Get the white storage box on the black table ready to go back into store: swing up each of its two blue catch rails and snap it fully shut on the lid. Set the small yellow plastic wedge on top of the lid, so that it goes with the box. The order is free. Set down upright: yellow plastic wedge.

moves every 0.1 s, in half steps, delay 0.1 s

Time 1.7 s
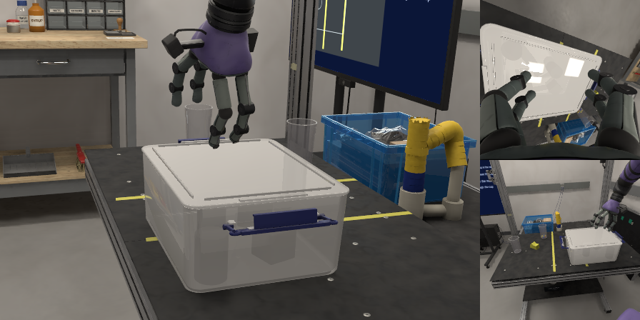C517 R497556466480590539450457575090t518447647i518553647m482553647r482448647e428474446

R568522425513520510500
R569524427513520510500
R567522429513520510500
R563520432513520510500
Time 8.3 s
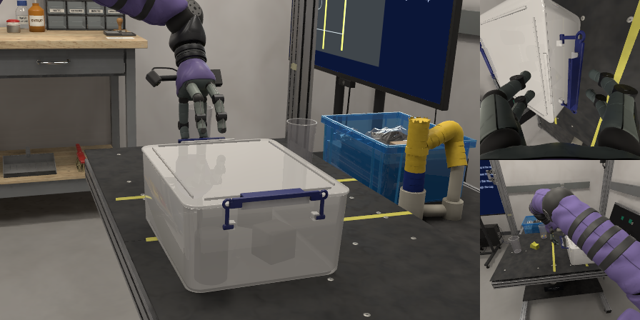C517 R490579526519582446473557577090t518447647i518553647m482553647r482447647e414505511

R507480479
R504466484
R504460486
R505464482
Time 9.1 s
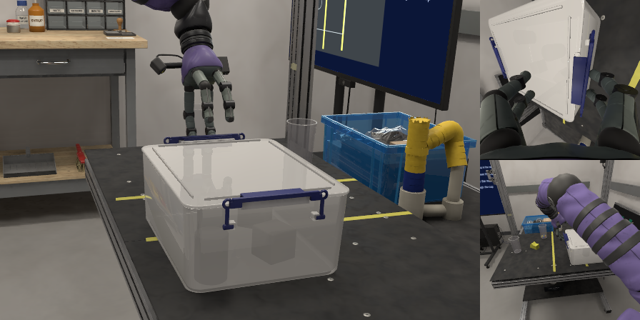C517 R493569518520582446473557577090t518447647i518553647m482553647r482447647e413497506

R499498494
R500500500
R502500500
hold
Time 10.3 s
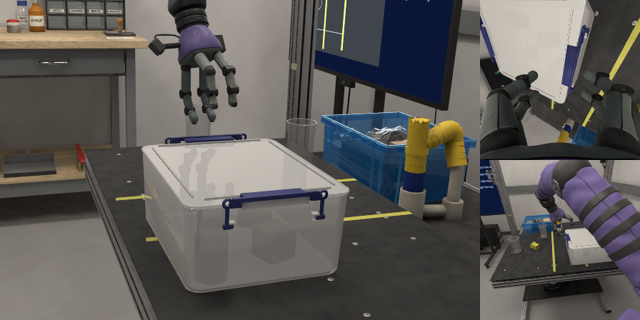C517 R493562528527590465454544577067t518460647i518543647m482542647r482459647e411489502

R505506574520472503500t500503500i500495500m500495500r500504500
R506506572522472503500i500496499m500496499r500504499
R508508572521472505500t500510498i500485497m500485497r500515497
R508508572522470503500t500502500i500497500m500497500r500503500
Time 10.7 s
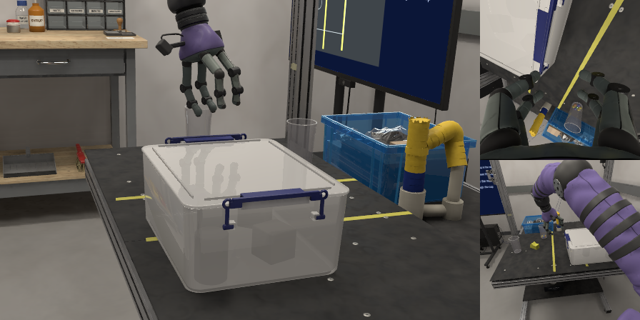C517 R494564545530594485437531571057t518463647i518536646m482536646r482465646e414491502

R507508574522470503500i500502501m500502501r500497501
R505508574520472503500
R508514572520472503500
R508518568522472503500
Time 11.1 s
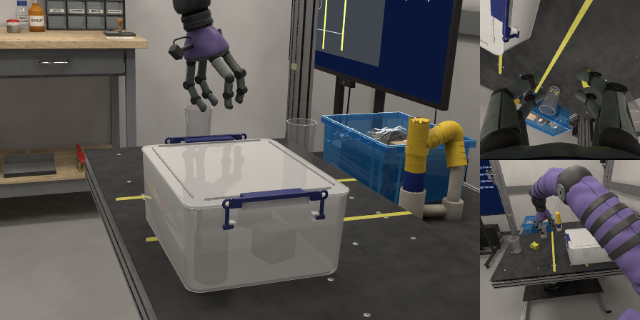C517 R496566562529596506422519559054t518465647i518535647m482535647r482465647e419497502

R509524564522472503500
R507538564520474503500
R505550561518476503500
R506562553516480502500
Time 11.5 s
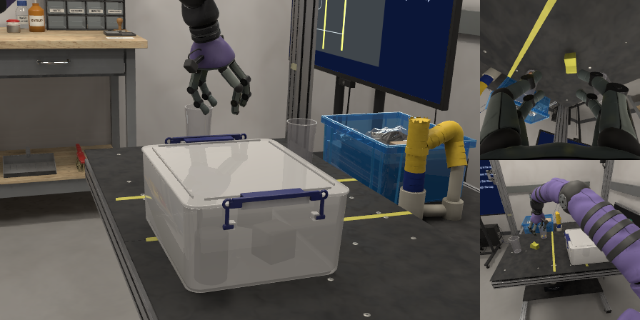C517 R497574578523594526411509544055t518465647i518535647m482535647r482464647e426508503

R506568541514484502500
R504558531510488501500
R503538519506492501500
R501518508
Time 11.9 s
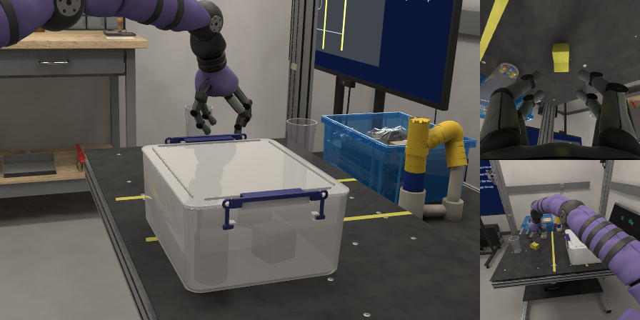C517 R498587587517592536406505533055t518465647i518535647m482535647r482464647e430520504

hold
hold
hold
hold
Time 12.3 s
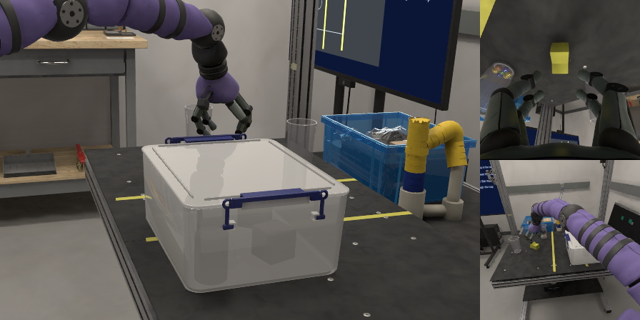C517 R498588587517591537406504533055t518465647i518535647m482535647r482464647e430521504

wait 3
R500510502
R502524502
R502538500
R502546500500502500500
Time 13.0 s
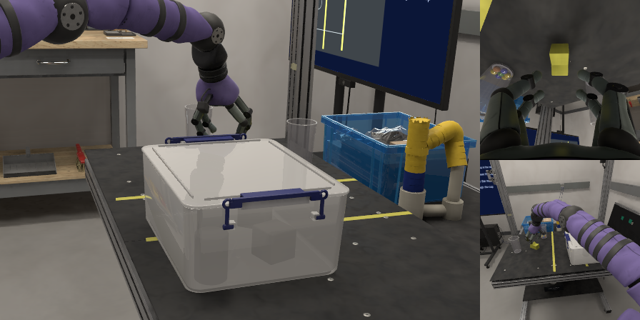C517 R499592587517591537406504533055t518465647i518535647m482535647r482464647e431524505

R502544500
R500542500t500503500i500497500m500497500r500503500
R500532500t500509500i500491500m500491500r500509500
R498526500t500512500i500488500m500488500r500512500
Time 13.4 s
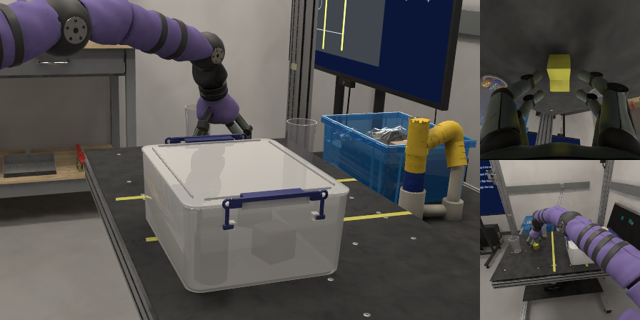C517 R499601587518591537406504534052t518466647i518534647m482534647r482465647e432529506

R500514500t500508500i500492500m500492500r500509500
Rt500509498i500487497m500487497r500513497
Rt500502500i500498500m500498500r500502500
Rt500504499i500494499m500495499r500505499
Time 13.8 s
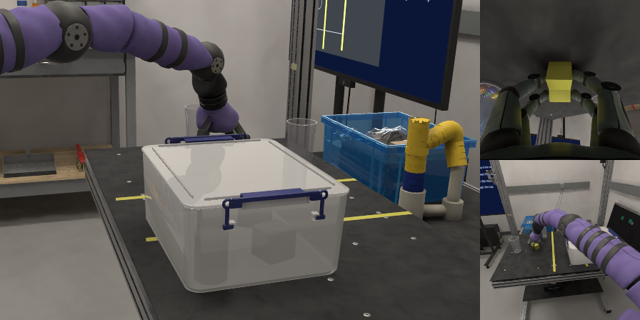C517 R499604587518591537406504534032t518476647i518524647m482524647r482476647e432530506

R500496500t500510497i500486496m500486496r500514496
R500484500t500517494i500476491m500476491r500524491
R500468498
R499452496t500514495i500480492m500480492r500520492
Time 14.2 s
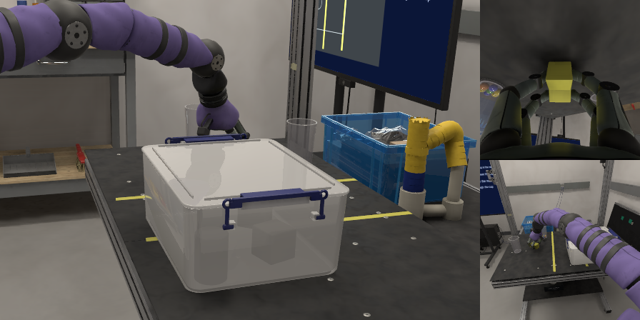C517 R499601587518591537406505534028t518478646i518523646m482522646r482478646e431527505

R499442494t500512496i500481494m500482494r500518494
R500434488t500511496i500483494m500483494r500516494
R501430480m500484495r500516495
R502426474t500510497i500484495r500515495e488438484
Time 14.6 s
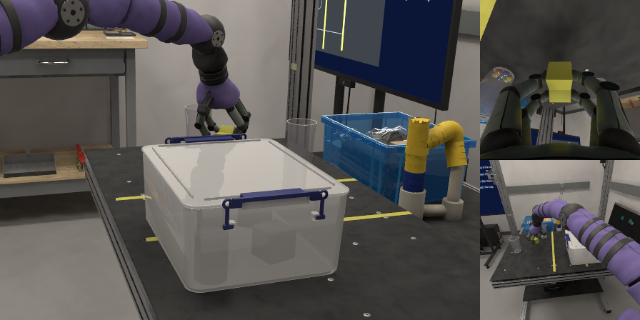C517 R499587584518591537406505534029t518478646i518523646m482522646r482478646e431517503

R500432474m500485495e487440482
R497446479
R500464486500500500500
R501482494
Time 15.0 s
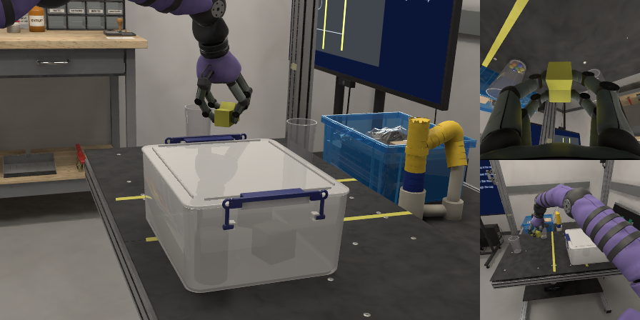C517 R499575580518591537406505534029t518478646i518523646m482522646r482478646e429507500

hold
Ri500485495r500514495
Rm500486495
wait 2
R503498496m500485495
